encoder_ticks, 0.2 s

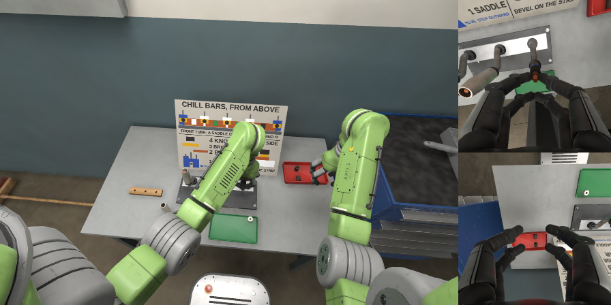R joints 13 -22 80 56 117 151 14, 463 -284 1042, 0 0 -100, -1 100 0, 35, tips 18 -26 146, 18 26 146, -18 26 146, -18 -25 146. L joints -29 -11 69 47 132 132 -120, 459 -13 980, 0 0 -100, -20 -98 0, 9, tips 18 13 146, 18 -12 145, -18 -6 144, -18 6 144. Torso joints 831. Base. Head 5 55. Camera 105 5 1667, 57 5 -82, 9 -100 0
2193,1794,2960,2689,3385,3767,2210,35,18,-26,146,18,26,146,-18,26,146,-18,-25,146,1716,1918,2828,2587,3547,3548,679,9,18,13,146,18,-12,145,-18,-6,144,-18,6,144,831,0,0,2048,2104,2673

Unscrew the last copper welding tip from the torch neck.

2193,1794,2960,2688,3385,3767,2210,36,18,-26,146,18,26,146,-18,26,146,-18,-25,146,1712,1927,2808,2603,3540,3558,783,0,18,4,143,18,1,141,-18,1,141,-18,-1,141,831,0,0,2048,2105,2673
